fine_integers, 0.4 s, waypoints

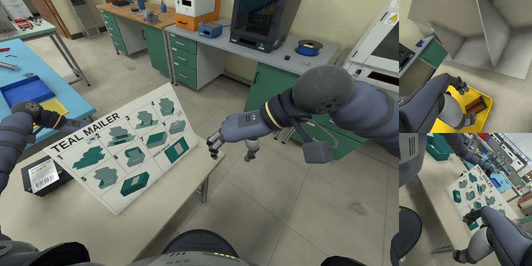R 331 -70 254, 0 0 -100, 14 99 0, 66, tips 15 6 125, 23 87 125, 7 87 125, -10 40 66, -21 39 59. L 486 475 54, 0 0 -100, -30 95 0, 49, tips 15 -15 124, 24 -79 125, 7 -79 125, -10 -40 66, -22 -39 59. Base. Head 2 50. Camera 126 3 586, 64 3 -77, 4 -100 0
33080,-6951,25355,-2143,-31309,70,6597,1507,600,12460,2349,8688,12529,671,8706,12500,-963,3995,6590,-2097,3934,5945,48616,47483,5430,4773,-31027,-61,4877,1501,-1504,12426,2351,-7873,12525,666,-7888,12525,-1006,-3990,6579,-2157,-3858,5892,0,0,0,425,8806

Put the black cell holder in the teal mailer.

33112,-6926,25350,-2143,-31306,75,6598,1508,602,12418,2379,8737,12559,668,8724,12503,-965,3999,6566,-2160,3934,5964,48681,47672,2021,4791,-31034,-74,4892,1477,-1495,12471,2354,-7933,12549,663,-7898,12524,-1012,-3989,6581,-2133,-3861,5904,-4,0,3,433,8807
